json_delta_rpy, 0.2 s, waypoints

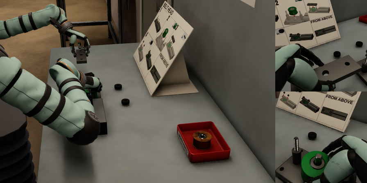R 454 41 42, 18 54 -82, 95 -31 0, 36, tips 12 5 105, 12 71 105, 5 38 53. L 511 218 118, -24 -53 -81, -91 42 0, 21, tips 13 -16 104, 13 -63 105, 5 -37 53. Base. Camera -78 -1032 664, 50 73 -47, 82 -57 0

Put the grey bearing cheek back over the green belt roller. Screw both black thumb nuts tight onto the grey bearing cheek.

{"right": {"position": {"x": -0.8, "y": 0.3, "z": 8.0}, "rotation": {"roll": 0.2, "pitch": 0.1, "yaw": -0.2}, "grip": 0.59, "thumb": {"thumb_x": 0.0, "thumb_y": -6.8, "thumb_z": 0.0}, "index": {"index_x": 0.0, "index_y": 9.2, "index_z": -0.1}, "middle": {"middle_x": 0.0, "middle_y": -1.0, "middle_z": 7.0}}, "left": {"position": {"x": -0.2, "y": 0.2, "z": 0.6}, "rotation": {"roll": 0.1, "pitch": 0.0, "yaw": 0.0}, "grip": 0.07, "thumb": {"thumb_x": 2.5, "thumb_y": -26.0, "thumb_z": -8.0}, "index": {"index_x": 3.0, "index_y": 25.1, "index_z": -8.0}, "middle": {"middle_x": 0.0, "middle_y": -0.1, "middle_z": 0.0}}, "base": {"forward": -0.2, "left": 0.0, "turn_left": 0.0}}
